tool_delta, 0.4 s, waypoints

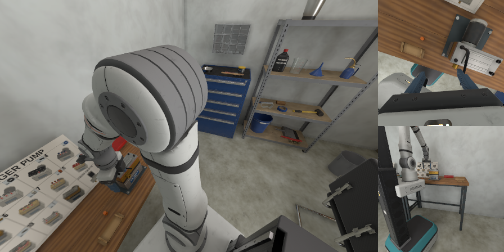R -297 524 267, -1 100 0, -10 0 100, 80. Base. Head -51 40. Camera 1496, 0 64 76, 100 0 0

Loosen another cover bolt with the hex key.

R558571500500500507500 B500500500
